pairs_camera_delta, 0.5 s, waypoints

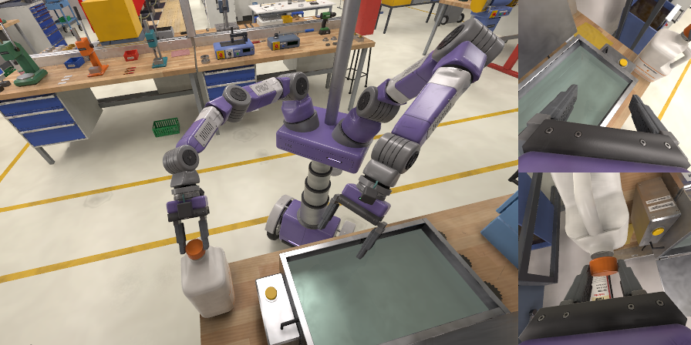R -164 188 593, 17 98 -5, 98 -17 8, 47. L 194 154 549, -41 87 27, -68 -48 55, 94. Camera 826, -6 -71 -70

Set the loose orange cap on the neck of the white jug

R: position x=+0 y=+6 z=+5 rotation rx=+0.0 ry=+0.1 rz=+0.0 grip=-10 | L: position x=+0 y=+0 z=+0
